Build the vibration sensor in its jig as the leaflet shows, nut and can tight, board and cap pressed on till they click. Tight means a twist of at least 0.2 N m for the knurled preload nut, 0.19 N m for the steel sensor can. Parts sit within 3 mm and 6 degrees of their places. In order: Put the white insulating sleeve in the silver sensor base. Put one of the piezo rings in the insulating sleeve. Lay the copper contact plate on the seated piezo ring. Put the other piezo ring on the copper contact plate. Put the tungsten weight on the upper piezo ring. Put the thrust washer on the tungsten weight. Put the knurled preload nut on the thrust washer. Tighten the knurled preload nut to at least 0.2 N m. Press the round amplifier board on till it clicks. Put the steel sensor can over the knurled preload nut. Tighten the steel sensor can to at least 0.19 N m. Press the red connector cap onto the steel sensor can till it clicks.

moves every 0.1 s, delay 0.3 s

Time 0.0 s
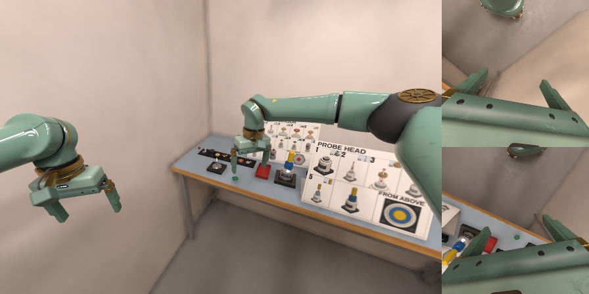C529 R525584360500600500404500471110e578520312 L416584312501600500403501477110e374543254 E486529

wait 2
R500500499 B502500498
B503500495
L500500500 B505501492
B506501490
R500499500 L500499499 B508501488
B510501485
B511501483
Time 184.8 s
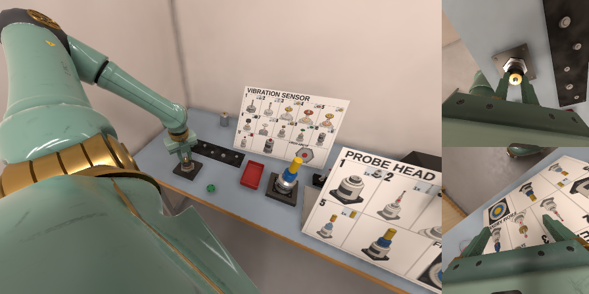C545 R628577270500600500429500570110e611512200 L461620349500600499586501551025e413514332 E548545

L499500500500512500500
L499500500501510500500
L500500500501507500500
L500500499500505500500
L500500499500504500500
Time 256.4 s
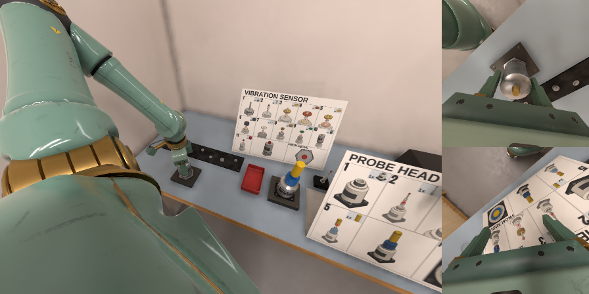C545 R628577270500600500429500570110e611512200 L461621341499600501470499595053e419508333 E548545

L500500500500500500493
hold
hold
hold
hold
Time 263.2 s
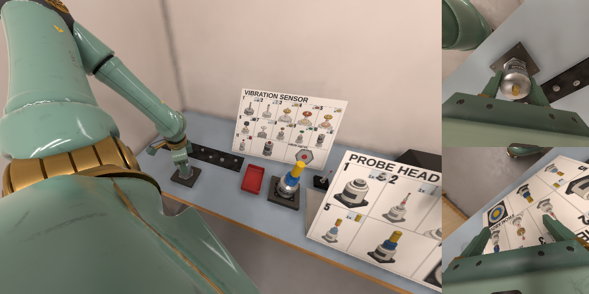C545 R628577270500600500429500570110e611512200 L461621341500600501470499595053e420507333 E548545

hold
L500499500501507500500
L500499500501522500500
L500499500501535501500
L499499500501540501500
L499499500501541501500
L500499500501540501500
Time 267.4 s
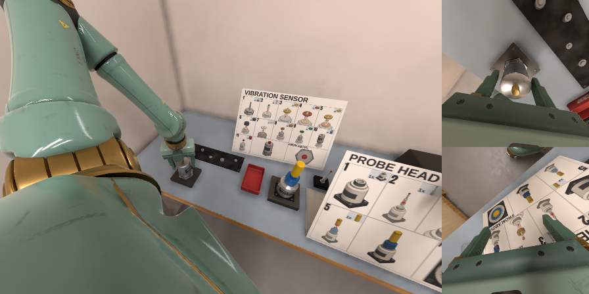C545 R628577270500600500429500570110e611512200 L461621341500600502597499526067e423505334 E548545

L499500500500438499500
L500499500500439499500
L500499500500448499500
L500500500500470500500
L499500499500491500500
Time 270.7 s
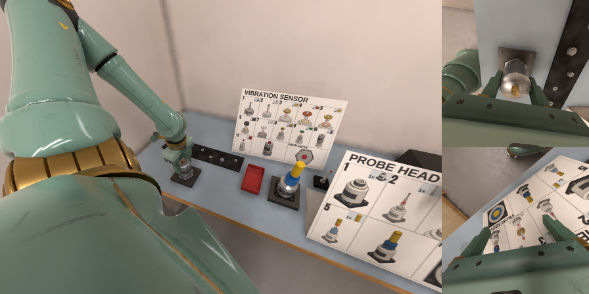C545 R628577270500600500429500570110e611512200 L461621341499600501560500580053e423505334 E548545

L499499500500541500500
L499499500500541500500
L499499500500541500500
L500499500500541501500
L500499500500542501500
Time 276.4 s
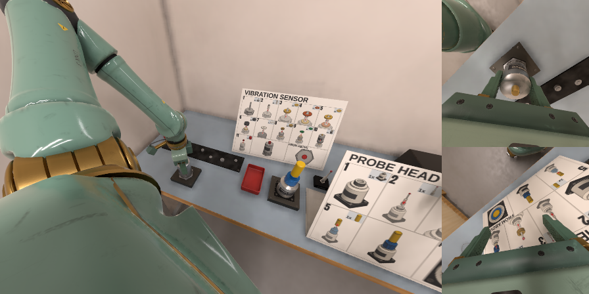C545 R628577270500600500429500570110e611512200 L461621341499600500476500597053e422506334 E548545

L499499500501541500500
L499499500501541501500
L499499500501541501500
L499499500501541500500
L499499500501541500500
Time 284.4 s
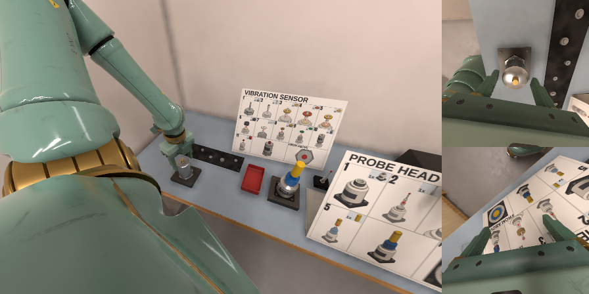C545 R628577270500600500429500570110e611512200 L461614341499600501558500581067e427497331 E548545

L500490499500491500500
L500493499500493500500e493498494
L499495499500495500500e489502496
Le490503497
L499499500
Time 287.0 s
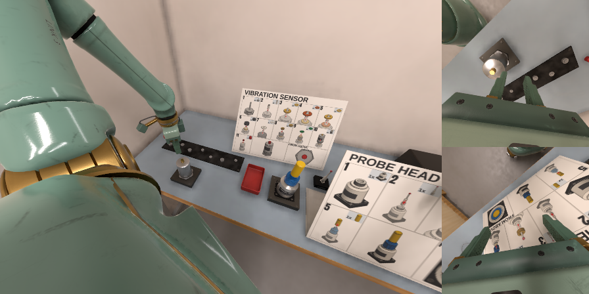C545 R628577270500600500429500570110e611512200 L455606353502600501464500593036e426491325 E548545

L493500510500481499500e505499503
L494499510500481499500e503500502
L495499510500482499500e499502501
L494500511501481500500e496505501
L494501512501481500500
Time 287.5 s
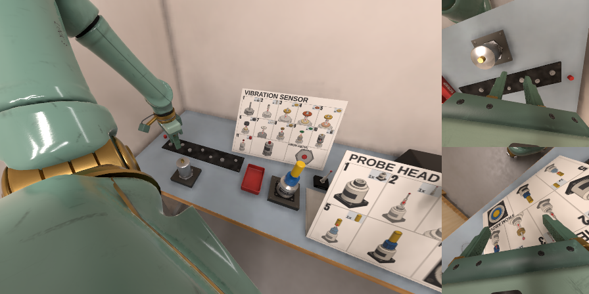C545 R628577270500600500429500570110e611512200 L452607359503600502435500576036e428491326 E548545

L493502513501482500500
L491503513501482500500e497506504
L490504514502481500500
L489504515502481500500
L490504515502481500500
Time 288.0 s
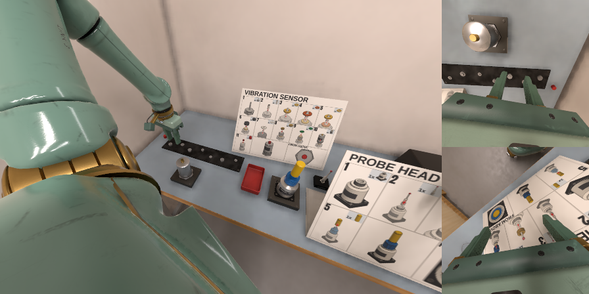C545 R628577270500600500429500570110e611512200 L449607365503600504413500549036e427492327 E548545

L491504515502482500500
L491504515502482501500
L489504516502481501500e500508507
L489504516502481500500e498509506
L490504515502481500500
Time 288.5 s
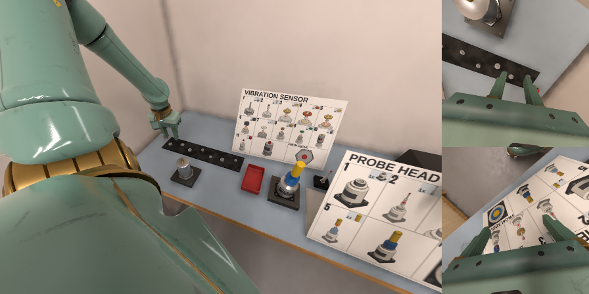C545 R628577270500600500429500570110e611512200 L444609373501600507401499517036e428495330 E548545

L491503514501482500500
L491502515502482500500e499508505
L491503514502481500500e499509505
L490504513502481500500e500509506
L490504514502481501500e499510506
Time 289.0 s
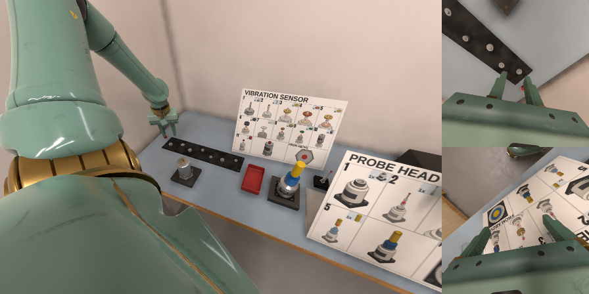C545 R628577270500600500429500570110e611512200 L439612381497600509402499483036e429499333 E548545

L490504514502481501500e497511505
L489505514502481500500e496513505
L489505514502482500500e496513505
L489506515502482500500e496515506
L489509516501482501500e499518508
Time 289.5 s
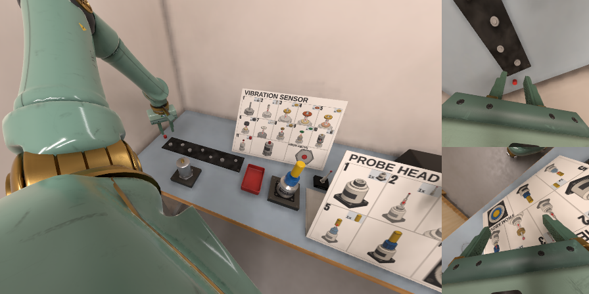C545 R628577270500600500429500570110e611512200 L434614389493599511413499450036e428504336 E548545

L488514517501483501500e496525509
L487516517501485501500e495527508
L487516516501487501500
L488513514501489501500
L491510511501491500500
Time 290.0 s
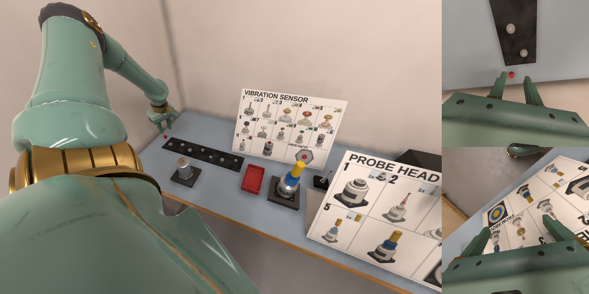C545 R628577270500600500429500570110e611512200 L428618397489599510434500425036e426514340 E548545

L493508508501493500500e498515502
L495505505501495500500e496511500
L497503502e496508500
Le497504500
hold
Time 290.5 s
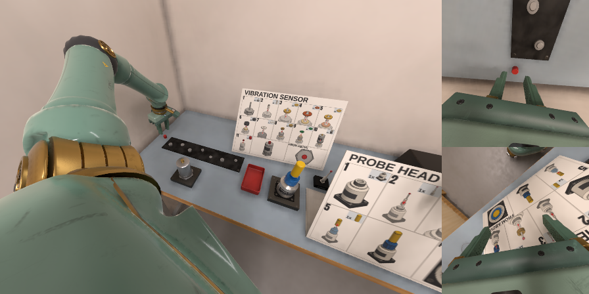C545 R628577270500600500429500570110e611512200 L422625404486599508450500413036e426525343 E548545

hold
hold
L499503499500500500492
L499507499
L499512499
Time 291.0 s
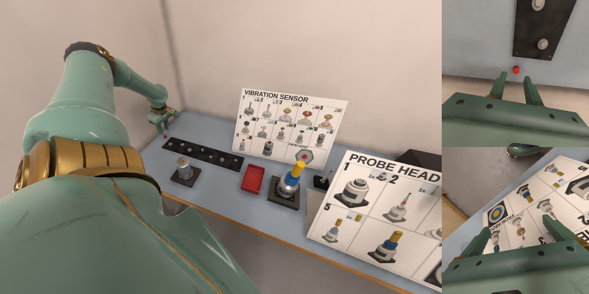C545 R628577270500600500429500570110e611512200 L422626405486599508452500412036e424527343 E548545

L499513500
L499513500
L499511500
L499509500
L499506500
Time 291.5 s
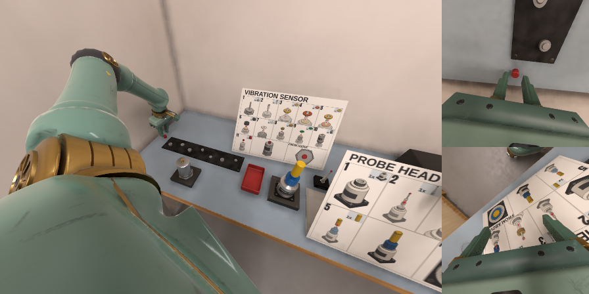C545 R628577270500600500429500570110e611512200 L421631404486599508452500412028e425531343 E548545

L499503500
L500501500
hold
hold
hold
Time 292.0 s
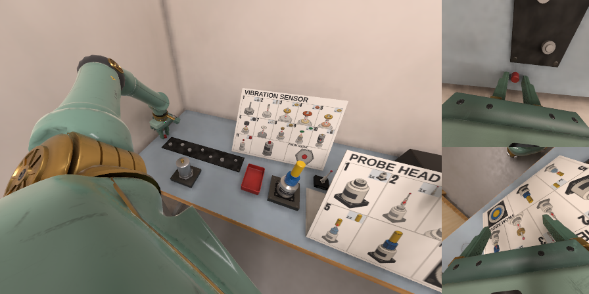C545 R628577270500600500429500570110e611512200 L421635404486599508452500412028e425534344 E548545

hold
L500500500
hold
L500500501
hold
L500500500500500500492
L500500499
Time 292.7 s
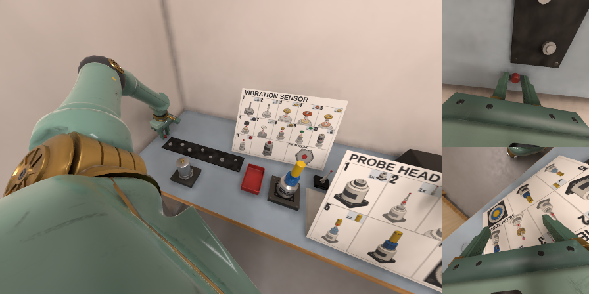C545 R628577270500600500429500570110e611512200 L421635405486599508452500412028e426534344 E548545

L500500499500500500492
hold
L500499499500500500493
hold
L499499500500500500493
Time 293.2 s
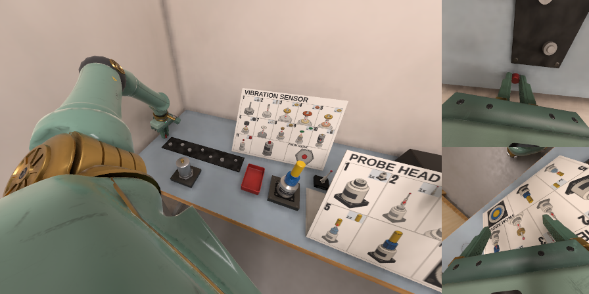C545 R628577270500600500429500570110e611512200 L421635405486599508452500412017e426535344 E548545

L499500500
hold
hold
hold
hold
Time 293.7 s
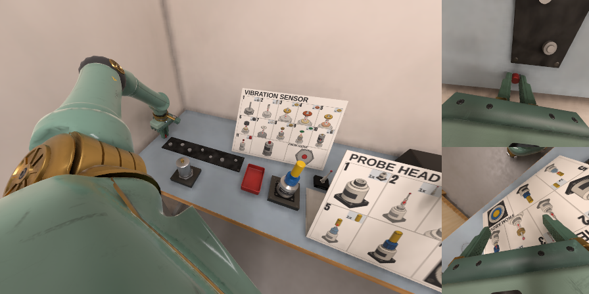C545 R628577270500600500429500570110e611512200 L421635405486599508452500412017e426535344 E548545

hold
L501496499
L502491497
L503484495
L505479492
L510479486500501500500
L514483480500502501500
L516484476500502500500
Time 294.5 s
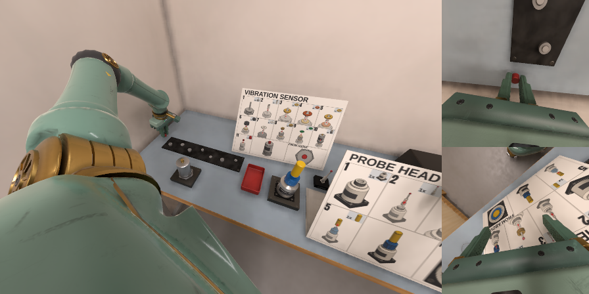C545 R628577270500600500429500570110e611512200 L422630403486599508452500412017e424531343 E548545

L516484475499502500500
L515482474499503500500e511467493
L513481474499503500500e512467492
L515482474499502500500
L518483474499502500500
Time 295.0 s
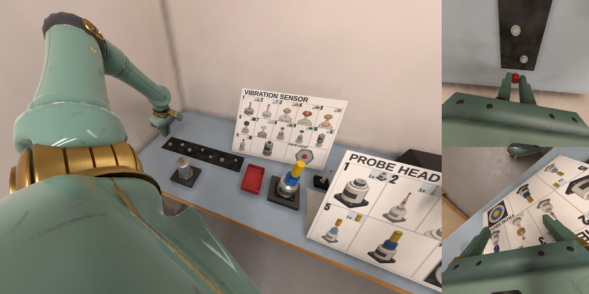C545 R628577270500600500429500570110e611512200 L430621393486599509449501414017e425516340 E548545

L519484473499503500500
L519485473
L519487472500502500500
L518490472500503500500e513481490
L517493472e504487491
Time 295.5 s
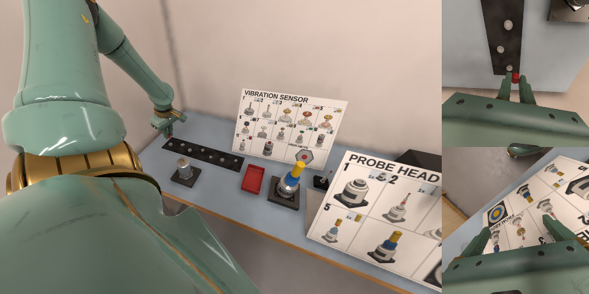C545 R628578270500600500429500570110e611512200 L438613379486599510445500417017e432500335 E548545

L516495472499502499500e499490491
L517495472499502500500e497492492
L518495472499502500500e496493492
L518494472500502500500e493494492
L516495471500502500500e490497493
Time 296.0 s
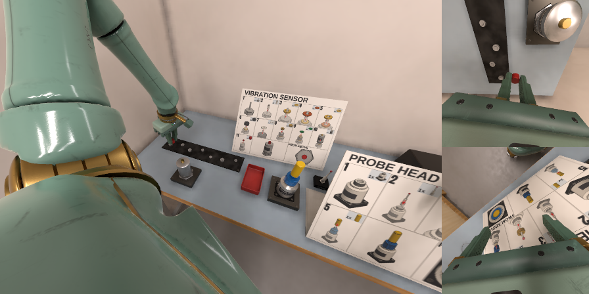C545 R628577270500600500429500570110e611512200 L447609365487599510442500419017e438491330 E548545

L516494472500502500500e490498494
L515494474499502500500e492499495
L513497479e491503499
L511501482500501500500e490507503
L509503486e492508505
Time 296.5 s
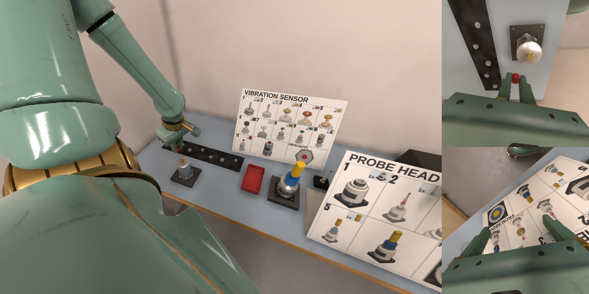C545 R628577270500600500429500570110e611512200 L456605351487599511439500421017e434488326 E548545

L507503489e494508505
L505503492e494507504
L503502495e494506503
hold
hold
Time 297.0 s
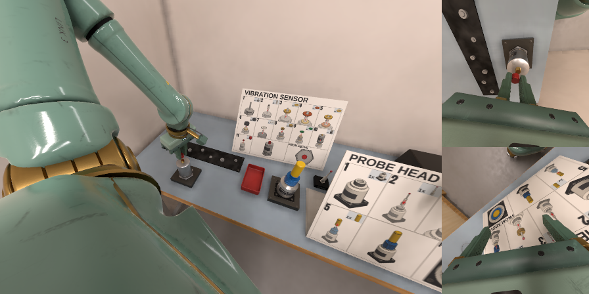C545 R628577270500600500429500570110e611512200 L461606343487599511438500422017e431491327 E548545

hold
L500500499
L499501499
L499502498
L500503498
hold
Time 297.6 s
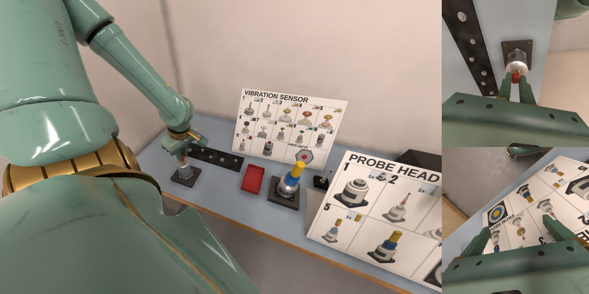C545 R628577270500600500429500570110e611512200 L462607342487599511438500422017e429493328 E548545

L500502499
hold
hold
hold
hold
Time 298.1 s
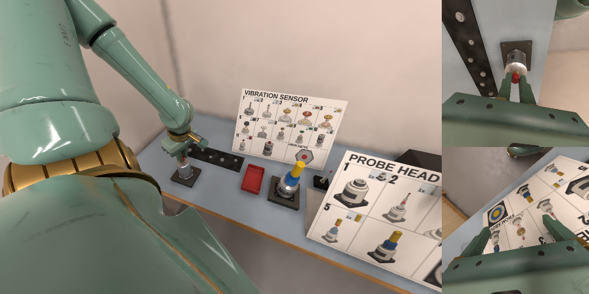C545 R628577270500600500429500570110e611512200 L462608341487599511438500422017e429494329 E548545

hold
L500500500
hold
L499500500
hold
L499500500
L499500500
hold
L499499500
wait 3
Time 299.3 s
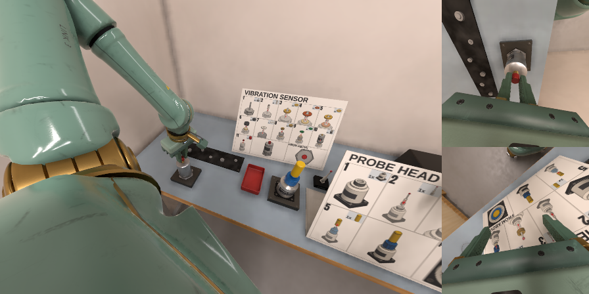C545 R628577270500600500429500570110e611512200 L462608341487599511438500422017e429494329 E548545

hold
L499500500
hold
L499501500
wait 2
L500500500
hold
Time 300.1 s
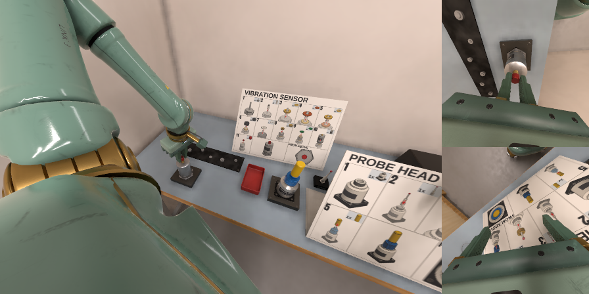C545 R628577270500600500429500570110e611512200 L461608342487599511438500422017e429494329 E548545

L500501500
hold
L499501500
L500502500
hold
L499499500
hold
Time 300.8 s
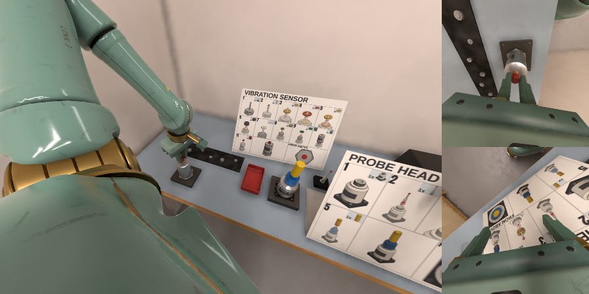C545 R628577270500600500429500570110e611512200 L461609342487599511438500422017e429494330 E548545

hold
hold
hold
hold
hold
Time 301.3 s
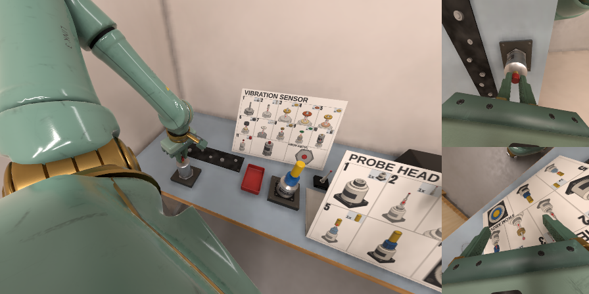C545 R628577270500600500429500570110e611512200 L461609342487599511438500422017e429495330 E548545

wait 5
L499501499
hold
hold
L499501500
L499502500
hold
L499501500
hold
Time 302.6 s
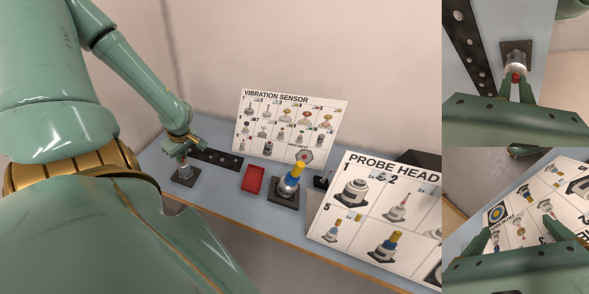C545 R628577270500600500429500570110e611512200 L461609341487599511438500422017e429495330 E548545

L499501500
hold
L500501500
L500501500
L500501500
L500501500
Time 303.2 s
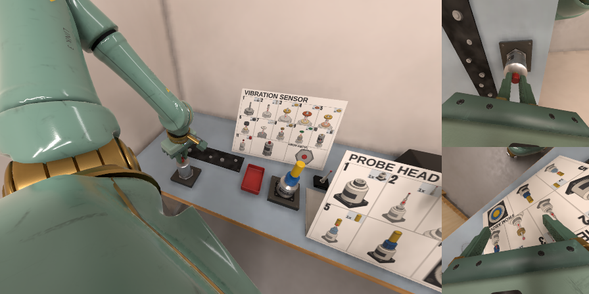C545 R628577270500600500429500570110e611512200 L461610341487599511438500422017e429495330 E548545

hold
L500501500
hold
hold
L499500500
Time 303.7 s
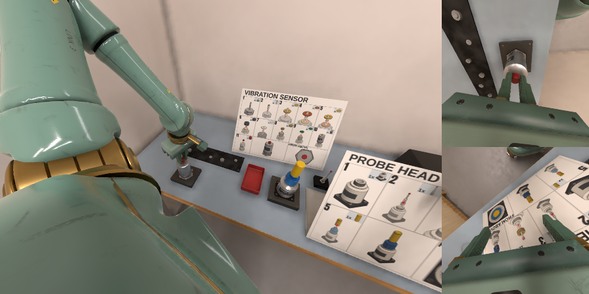C545 R628577270500600500429500570110e611512200 L461611341487599511438500422017e429496331 E548545

hold
hold
L499501500
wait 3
L499501500
hold
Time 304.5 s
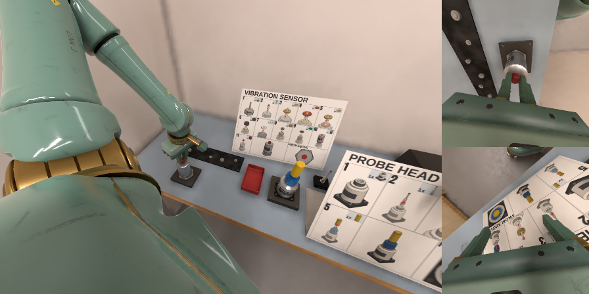C545 R628577270500600500429500570110e611512200 L461611342487599511438500422017e429497332 E548545

hold
L498502500
hold
L499500500
hold
L499500500
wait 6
L498501499
hold
hold
L499501499
hold
L500502500
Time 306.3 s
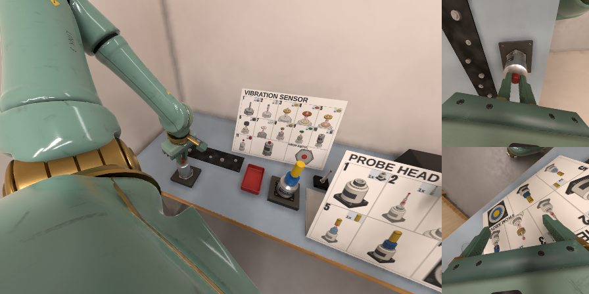C545 R628577270500600500429500570110e611512200 L461611341487599511438501422017e428497331 E548545

hold
hold
L499503499
L499504499
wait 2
L499504499
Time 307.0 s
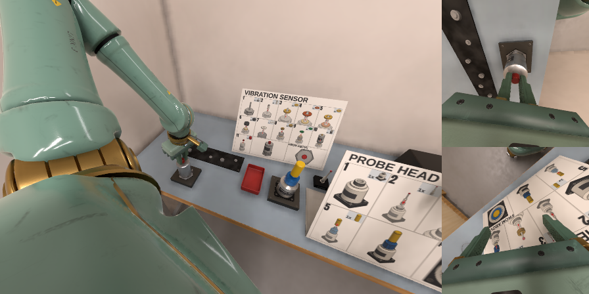C545 R628577270500600500429500570110e611512201 L461611342487598511438500422017e429497332 E548545

hold
L499504500
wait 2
L498504500
L498505500
hold
L499500500500500500500
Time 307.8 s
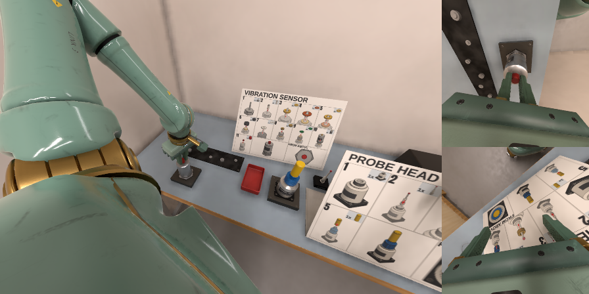C545 R628577270500600500429500570110e611512201 L461611342487599511438500422017e429497332 E548545

hold
hold
L499500500500500500500
hold
hold
hold
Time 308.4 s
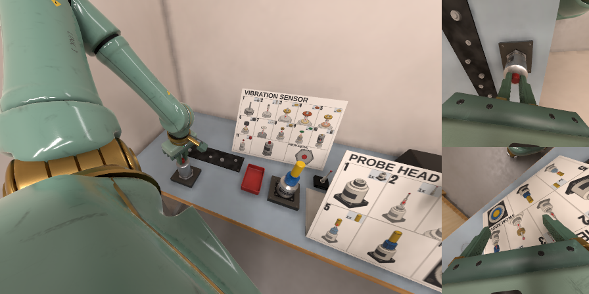C545 R628577270500600500429500570110e611512200 L461611342487599511438501422017e429497332 E548545

L498500500
L498499499
hold
L499499500
hold
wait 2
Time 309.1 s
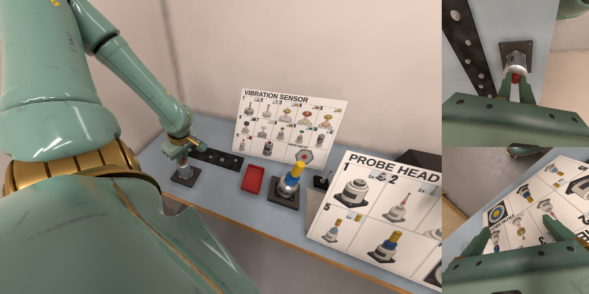C545 R628577270500600500429500570110e611512200 L461611341487599511438501422017e428497331 E548545

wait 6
L499499500500500500514
L499499500500500500511
hold
hold
L500500500500500500506
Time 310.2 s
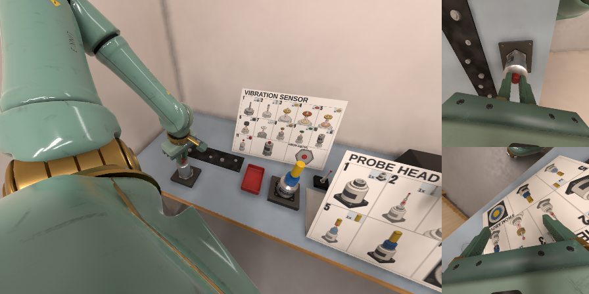C545 R628577270500600500429500570110e611512200 L461611341487599511438500422028e428497331 E548545

hold
hold
hold
L500498499500500500536
L501493499
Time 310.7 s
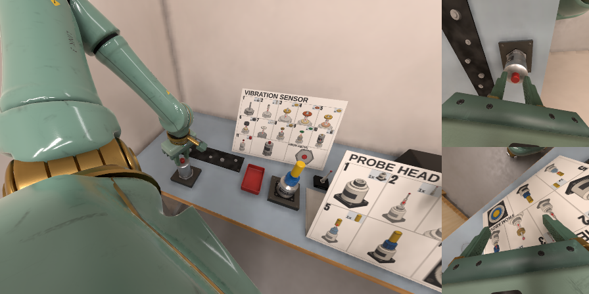C545 R628577270500600500429500570110e611512200 L461611342487599511438500422034e429497331 E548545

L501487501
L501479503499501499500
L499473507499503499500
L497469514498507498500
L496467520497510498500e472496476
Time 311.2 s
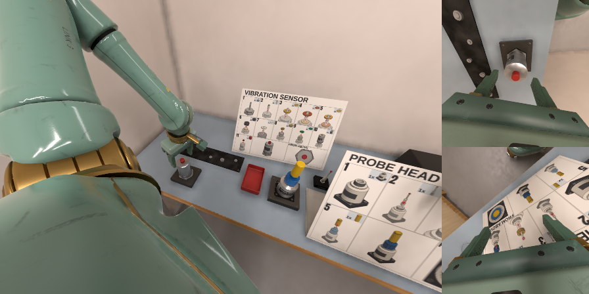C545 R628577270500600500429500570110e611512200 L461609342487599511438500422070e429494329 E548545

L497468521497511497500e467505481
L499472519497510497500e476506487
L499477518497508498500e487504492
L500481515498507499500e491504495
L500484512499505499500e493502496
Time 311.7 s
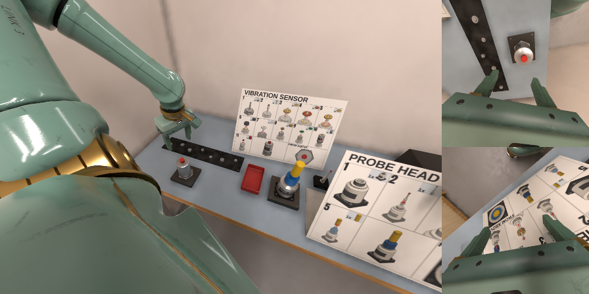C545 R628577270500600500429500570110e611512200 L460593349492599508428500431070e419489318 E548545

L499487508499504499500
L498492504
L499495502500502500500
L500498501500501500500
L500499500
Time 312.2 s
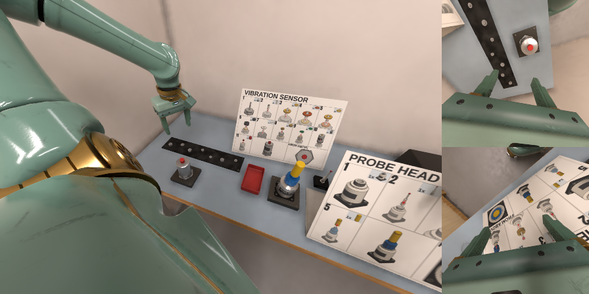C545 R628577270500600500429500570110e611512200 L460583356496600506421500439070e414490314 E548545

hold
hold
hold
hold
hold
